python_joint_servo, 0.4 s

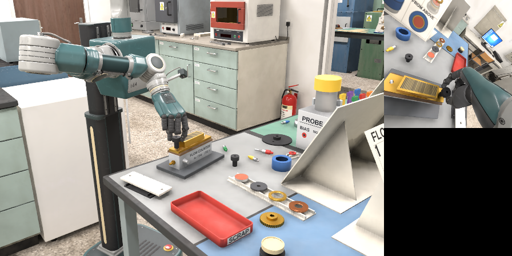R joints 124 62 -124 139 -121 80 -80, 437 -198 113, 1 0 -100, 93 -36 1, 3, tips 2 34 124, 28 60 125, 7 44 69, -10 41 62, -22 41 55. Torso joints 655. Base. Camera 1084 -1032 524, -54 77 -34, 82 57 -2
arm.servo_j([2.157, 1.088, -2.170, 2.417, -2.109, 1.405, -1.397])
arm.gripper.move(0.003)
arm.move_thumb(0.002, 0.034, 0.124)
arm.move_index(0.028, 0.060, 0.125)
arm.move_middle(0.007, 0.044, 0.069)
arm.move_ring(-0.010, 0.041, 0.062)
arm.move_little(-0.022, 0.041, 0.055)
torso.move(0.655)
base.move(0.000, 0.000, 0.000)

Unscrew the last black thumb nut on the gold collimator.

arm.servo_j([2.157, 1.088, -2.171, 2.417, -2.111, 1.405, -1.397])
arm.gripper.move(0.014)
arm.move_thumb(0.006, 0.025, 0.124)
arm.move_index(0.024, 0.067, 0.125)
